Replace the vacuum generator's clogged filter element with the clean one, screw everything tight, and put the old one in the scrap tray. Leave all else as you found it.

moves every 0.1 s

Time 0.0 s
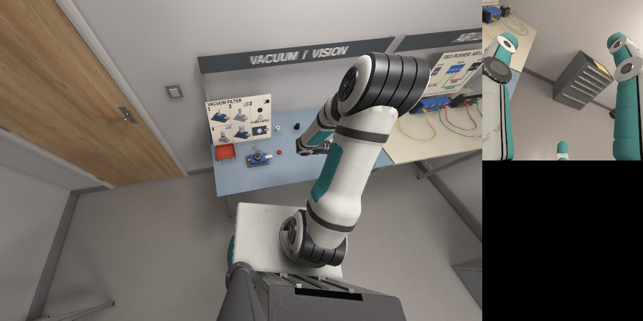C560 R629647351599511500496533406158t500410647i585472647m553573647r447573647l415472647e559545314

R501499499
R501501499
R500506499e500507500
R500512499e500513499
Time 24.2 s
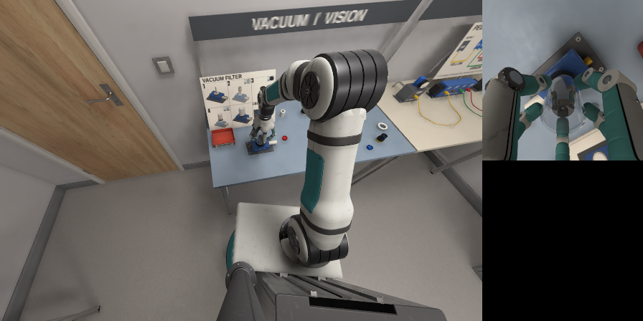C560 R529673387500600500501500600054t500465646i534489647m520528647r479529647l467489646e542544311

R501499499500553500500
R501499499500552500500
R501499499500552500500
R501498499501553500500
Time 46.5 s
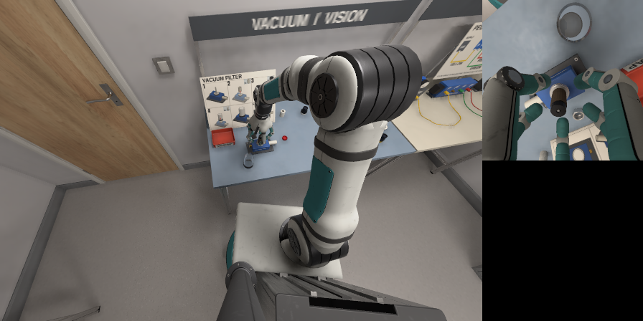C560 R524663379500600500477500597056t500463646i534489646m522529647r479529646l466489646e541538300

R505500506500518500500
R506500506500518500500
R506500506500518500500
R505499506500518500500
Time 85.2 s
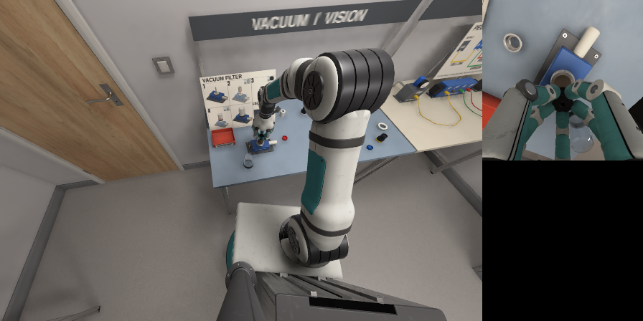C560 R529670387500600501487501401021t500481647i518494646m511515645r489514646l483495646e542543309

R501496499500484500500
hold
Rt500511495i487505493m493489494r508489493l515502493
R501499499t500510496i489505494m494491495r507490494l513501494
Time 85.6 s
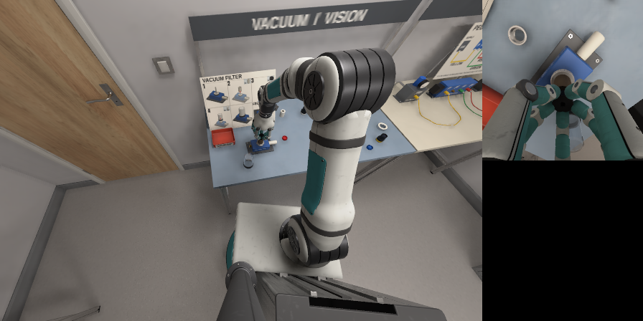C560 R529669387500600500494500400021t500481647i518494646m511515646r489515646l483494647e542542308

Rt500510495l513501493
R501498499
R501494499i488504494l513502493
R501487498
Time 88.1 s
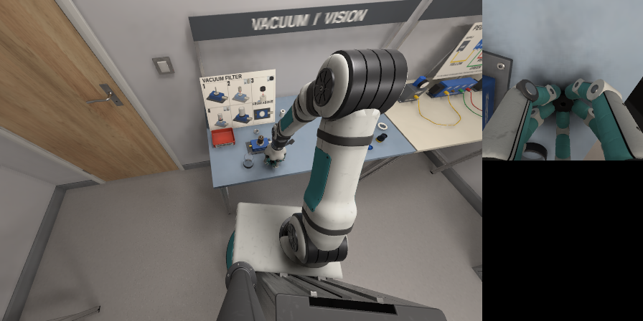C560 R544694361500600500458500409021t500482647i518494646m512515646r490515646l483495646e547543310

hold
hold
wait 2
R500500499500501500500t500507497i491503496m495493496r505492496l509501496
Rt500501500i499500500m500499500r500499500l501500500
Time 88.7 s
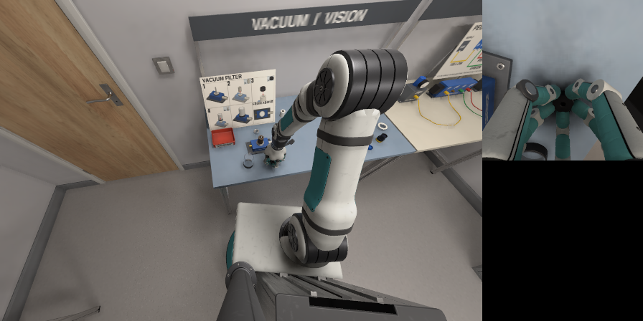C560 R544694361500600500458500409022t500482647i518494646m512516646r489515646l483495647e547543310

R501500499500501500500t500499500i501500500m501500500r500501500l499500500
R501500499500502500500m501500500
Rt500499499i500500499m500500499r500500499l499499499
R501499499500501500500t500498499i501500499m500501499r499500499
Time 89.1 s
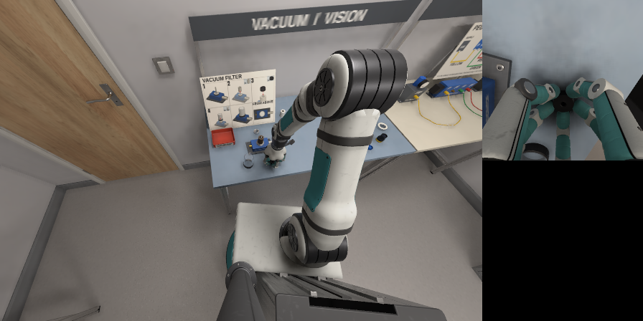C560 R544694361500600500456500410025t500480647i520494646m513517646r489516646l481495646e547543310

R501492499t500494500i504498500m503504500r496504500l495498500
R501484499t500490500i509497500m506508500r494508500l491496500
R501473499500498500500t500491500i509497500m506508500r494508500l491497500
R500465500i506498500m503505500
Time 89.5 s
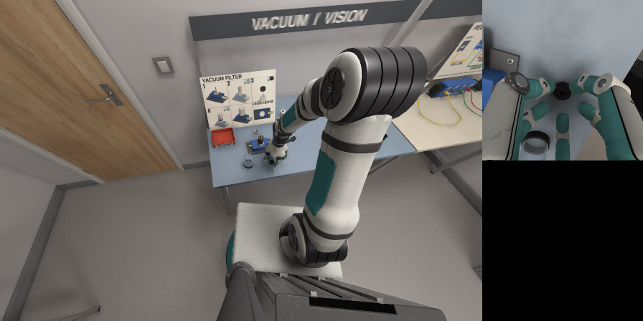C560 R544686361500600500457500410043t500470646i528491646m518524646r483523646l473491646e547540305

R496459507504501501500m501502501
R491456514507503502500
R488457520510505502500
R485461524511507502500
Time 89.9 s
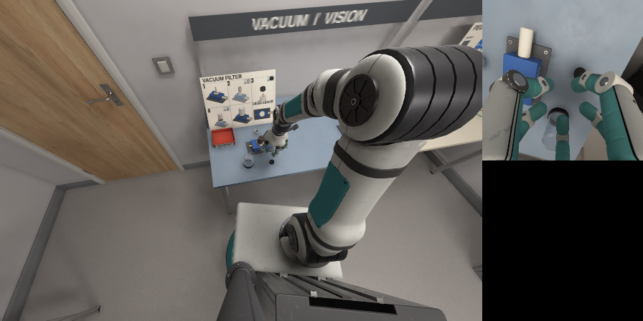C560 R540667369499599512452510413046t500469646i529490646m519525647r482525646l471491646e548533291

R482473530511507503500
R480486534511506504500
R480496534511506504500
R482502530509505503500
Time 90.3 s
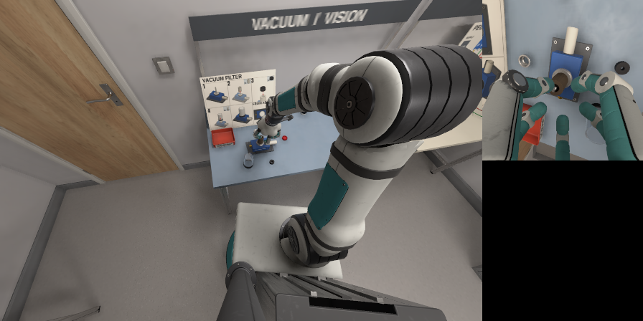C560 R531662383496596528443520420046t500469646i529490646m518525647r482525646l471491646e546533290

R489513518506503502500
R496522507
R500525500501500501500
R501522499
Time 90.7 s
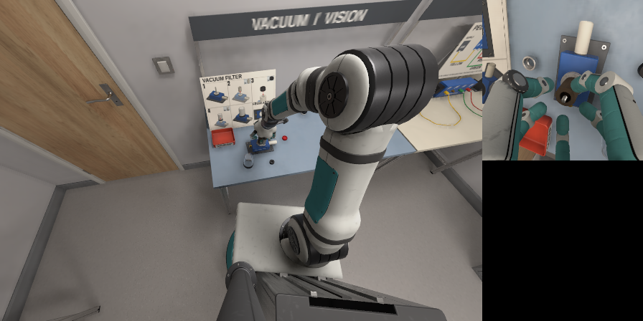C560 R529671387495595531441522422046t500469646i529490646m518525647r482525646l471491646e544537298

R501517499
R501512499
R501507498
hold
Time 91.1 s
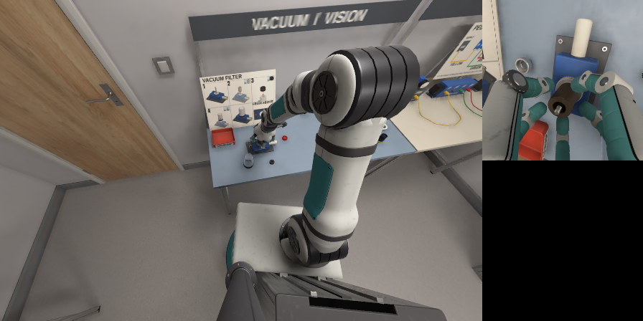C560 R529676387495595531441522422046t500469646i529490646m518525647r482525646l471491646e543539302

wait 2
Rt500503500i498501500m498497500r501498500l502501500
Rt500504500i497501500m497496500r502497500l504501500
Ri497501501m497496500
Rt500504501i496501501m497496500r502497501l504501501
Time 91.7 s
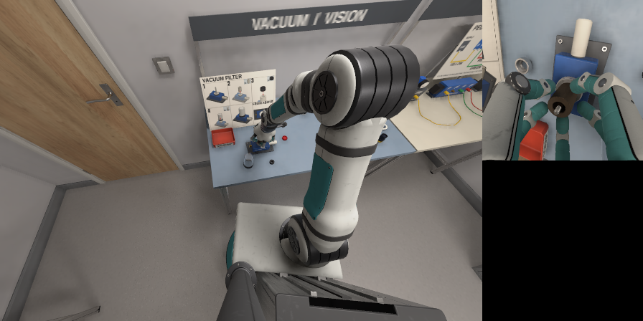C560 R529676387495595531441522422039t500473646i527491646m516522647r483523646l474492646e543539302

Rt500504500i496501500m497496500r502497500l504501500
Rt500505500i495502500m497496500r503497500l505501500
Rt500506500i495502500m497496500r503496500l505502500
Ri495502500m497496500r503496500l505502500
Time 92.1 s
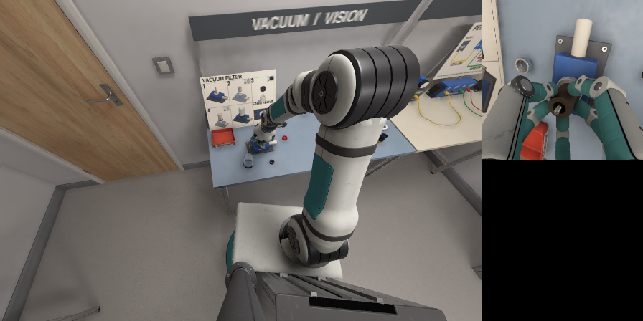C560 R529676387495595531441522422030t500477647i522493647m513518647r486519647l478493647e543539302

Rt500499500i495502500m499500500r503496500l501500500
Rt500499499r503496500l500500499
Rt500505498i496501498m496495497r502497498l506502497
Rt500510497i491503495m493491495r505494496l511504495
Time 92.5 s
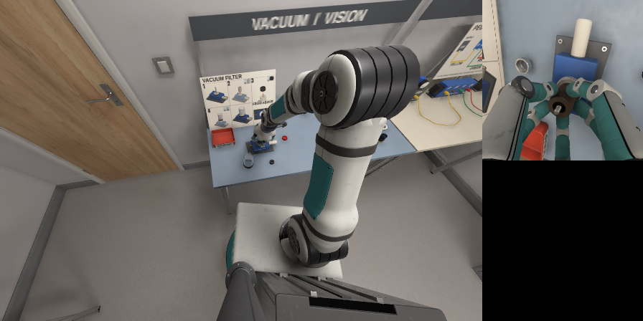C560 R529676387495595531441522422028t500477647i520493648m513518647r487517647l478493647e543539303

Rt500513495i486504492m491487493r508490493l516505493
Rm491487492r508489492l515505492
R501495499i486504492
R501488499l514504493
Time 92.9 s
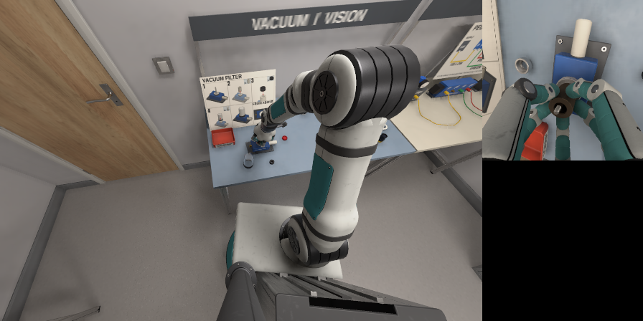C560 R529676387495595531441522422025t500479647i519494647m513517647r488517646l481494646e543539302

R501477499m490487492
R500467499
R494464501500501501500
R482468505499503502500
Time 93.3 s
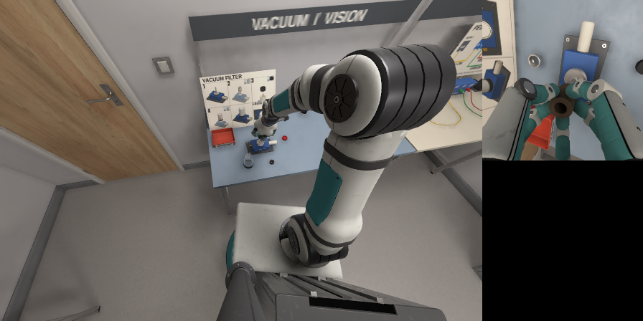C560 R528663387495595531441522422025t500480647i519494647m513517647r488517646l481494646e544535294

R469480510498505503500
R458493513497506504500
R453502514497507505500
R452504515497508505500
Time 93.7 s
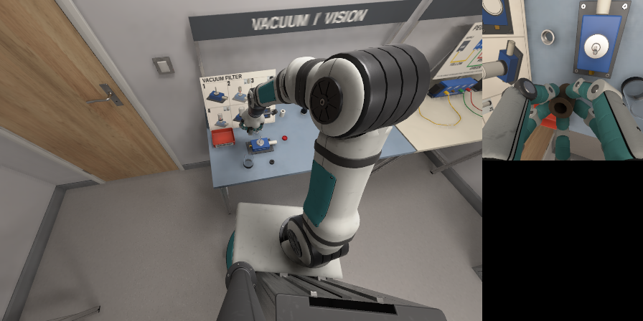C560 R510659393492596528433516427025t500480647i519494647m513517647r488517646l481494646e539537298

R454508514498508505500
R456515513498509505500
R459519512497509504500
R463520511497509504500
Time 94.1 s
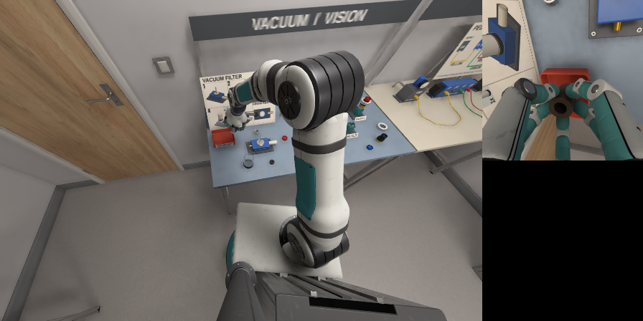C560 R491665399490596525423509436025t500480647i519494647m513517647r488517646l481494646e530544308

R469518509498508503500
R474515507499506503500
R479512505499505503500
R484509504499504502500
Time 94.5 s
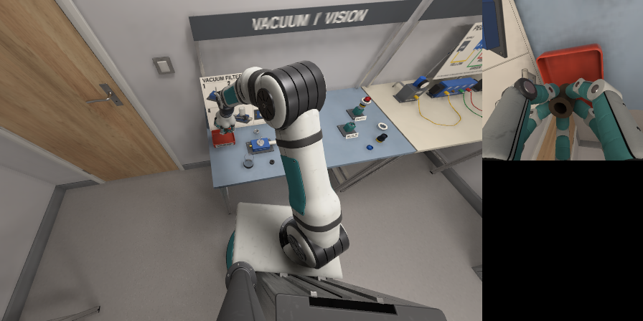C560 R479673402489597523417504444025t500480647i519494647m513517647r488517646l481494646e523551314

R491505502499503501500
R497501500500501501500
R500499499
hold
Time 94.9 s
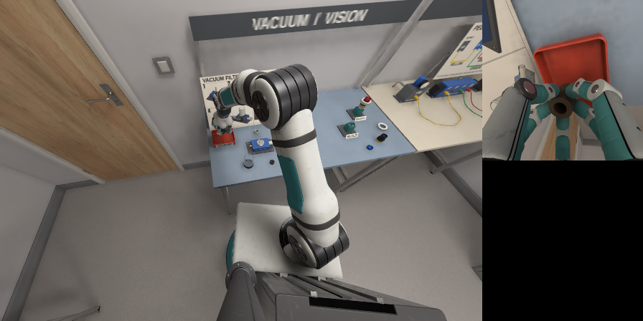C560 R476674403488597523416502446025t500480647i519494647m513517647r488517646l481494646e522553316

hold
R500502498501500497500t500511494r507490494l514503493
R499506498501500493500
R497510498502500489500
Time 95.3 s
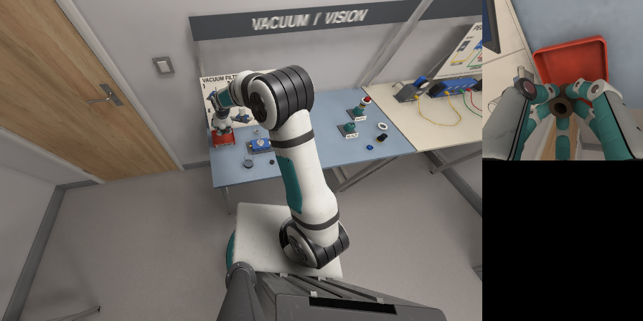C560 R476676403493597523416507446025t500480647i519494647m512517647r488517646l481494646e520554316

R498513498502500487500
R498516498502500490500
R500517499501500495500
R501516499
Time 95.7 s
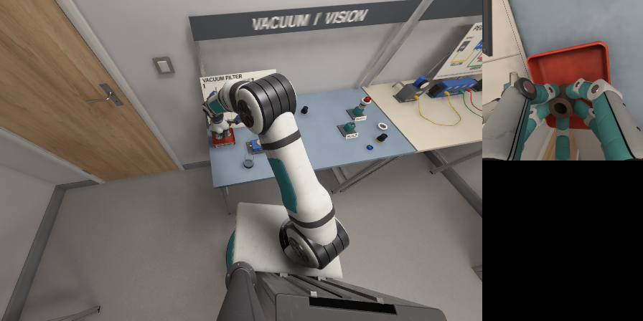C560 R475683403507597525418520447025t500480647i519494646m512517647r488517646l481494646e515560318

R501512499
R501509499501500500500
R501505499
hold
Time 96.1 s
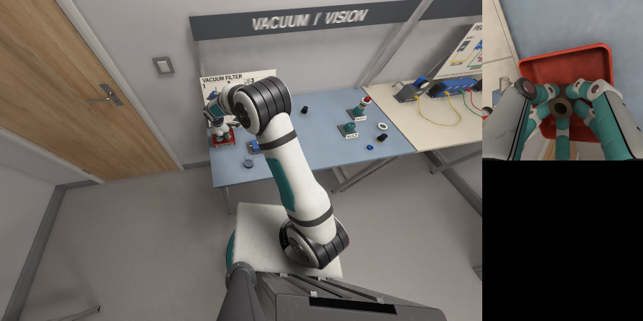C560 R475688403507596526418520447025t500480647i519494646m512517647r488517646l481494646e513562320

hold
Rt500508496i489503494m493490494r506492495l510502495
Rt500503499i496501498m498497498r502497499l504501499
Rt500499500i501500500m500501500r500501500l499500500
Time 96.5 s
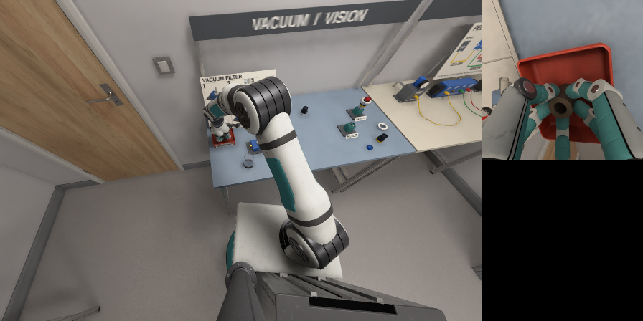C560 R475688403507596526418520447026t500479647i520494647m512517647r488517646l480494647e513562320

hold
Rm500501500r500501500
Rt500499500i501500500m501500500r499501500l499500500
Rt500497500i503499500m502502500r498502500l497499500
Rt500493499i507497499m505506499r496506499l493498499
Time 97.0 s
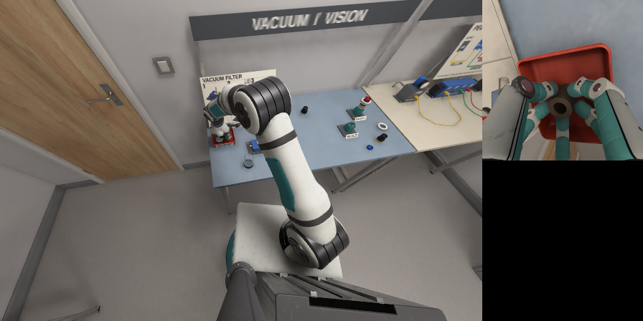C560 R475688403507596526418520447032t500476647i522493647m514519647r486519646l477493647e513562320

Rr496505500
R501499499t500496500i505498500m503504500l496498500
hold
hold
R501498499
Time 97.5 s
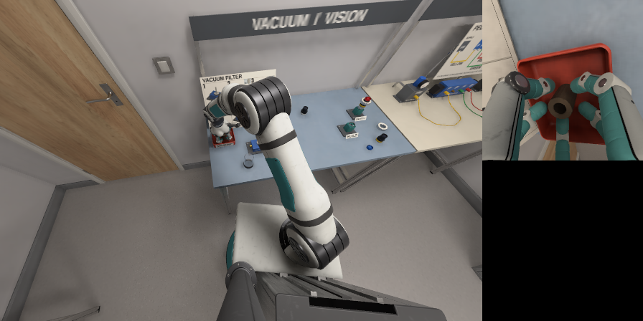C560 R475688403507596526418520447043t500471647i528491646m518524647r483524646l472491647e513562320

R501492499
R501483499
R502473499
R506468501500501501500
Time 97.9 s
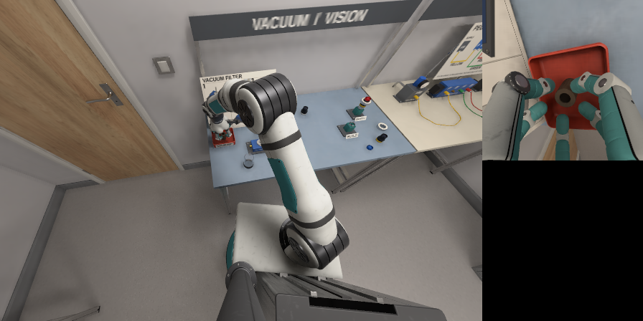C560 R476680403507596526418520447043t500471647i528491647m518524647r483524646l472491647e515559318

R522474505500504503500
R538484510500506506500
R547492513501507508500
R549495513501507508500
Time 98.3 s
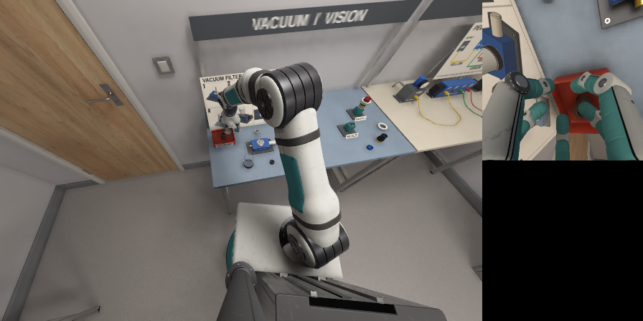C560 R492674407500596526412512455043t500471647i528491647m518524647r483524646l472491647e524553316

R549497512501507508500
R549497512501507508500
R549496513501507507500
R548497513501507507500
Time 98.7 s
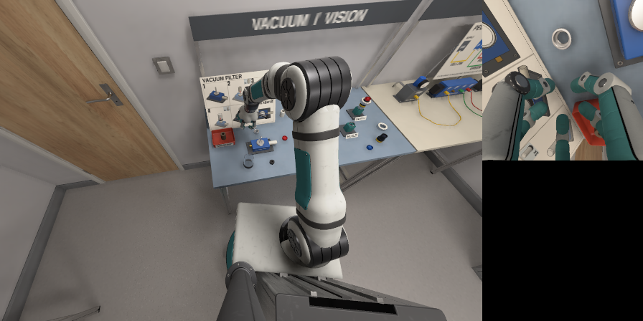C560 R512673413492596528407503464043t500471647i528491647m518524647r483524646l472491647e535550317

R548498515500507507500
R548498516499507507500
R547499517498507506500
R547499518498507506500
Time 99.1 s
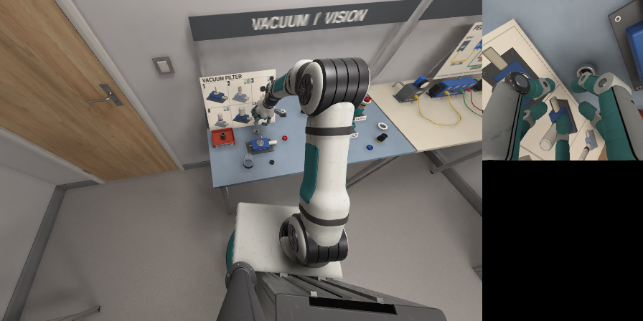C560 R532673421485595527404492474043t500471647i528491647m518524647r483524646l472491647e545552321

R547499518498507506500
R547499518498506506500
R546499518498506505500
R547499518498506505500
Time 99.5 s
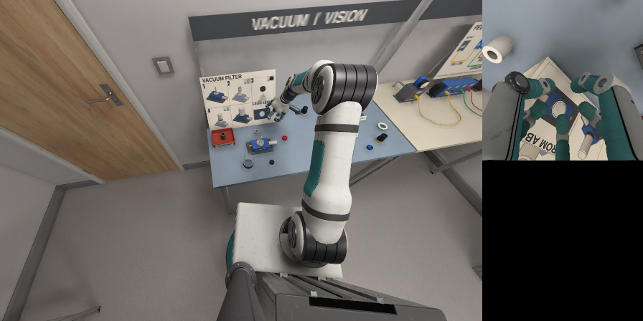C560 R551673429479594525403483484043t500471647i528491647m518524647r483524646l472491647e555558327

R546499518498506506500
R544499519498506506500
R535501523499505505500
R523504527500503503500
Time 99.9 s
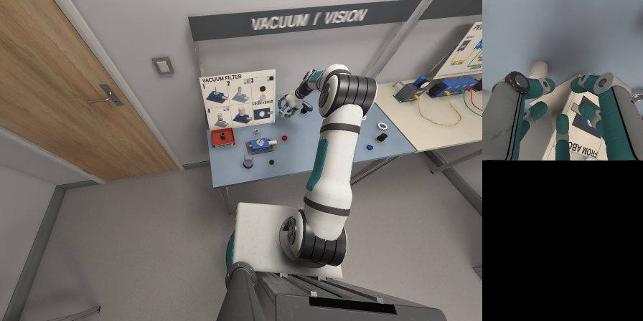C560 R568673439474593525404475492043t500471647i528491647m518524647r483524646l472491647e565567333

R511505528500501502500
R504505526
R502504520
R501502514501499500500
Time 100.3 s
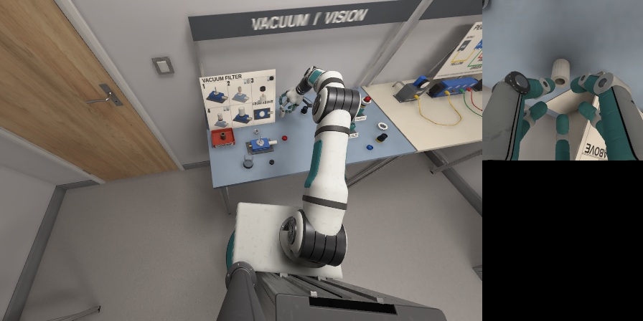C560 R570676449472593524404474492043t500471647i528491647m518524647r483524646l472491647e567581339

R500500507
hold
hold
hold
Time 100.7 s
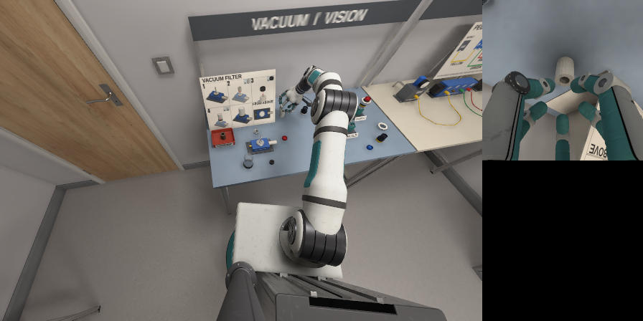C560 R570676450472593525404474491043t500471647i528491647m518524647r483524646l472491647e567583341

R501505499t500499500l499500500
R501511499
R500516498
R500518498
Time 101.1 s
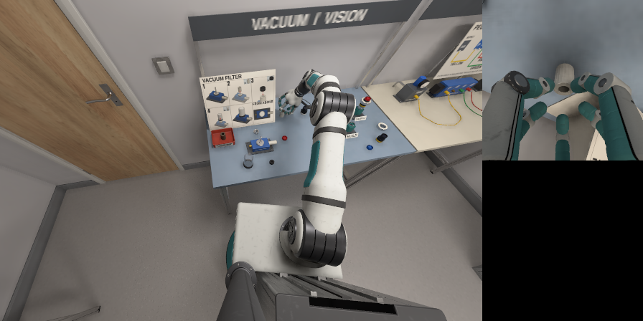C560 R570681450472593525404474491044t500470647i528491647m518524647r483524646l471491647e567585341

R500517498
R501515499
R501513499
R501509499
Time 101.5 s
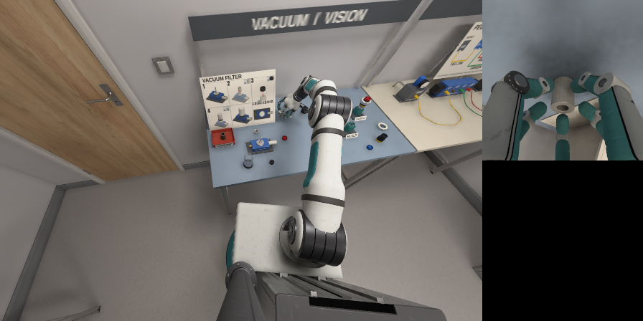C560 R570688450472593525404474491044t500470647i528491647m518524647r483524646l471491647e568589343

R500504499
R500501498
hold
hold
Rt500502500i498500500m498498500r501499500l502501500
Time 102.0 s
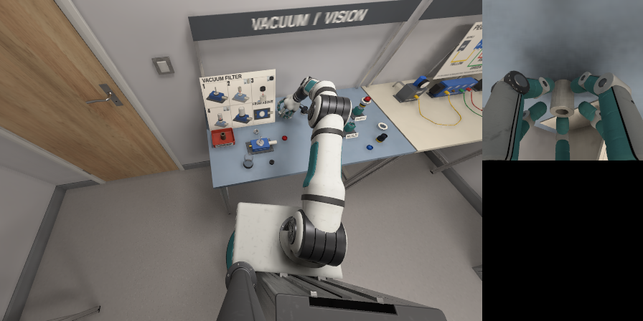C560 R570689450472593525404474491044t500470647i528491647m518524647r483524646l471491647e568589343

Rt500505500i495501500m496495500r503497500l505502500
Rt500505500
Rt500505500i495502500m496495500r503496500l505502500
Rt500505500i495502500m496495499r502496500l505502500
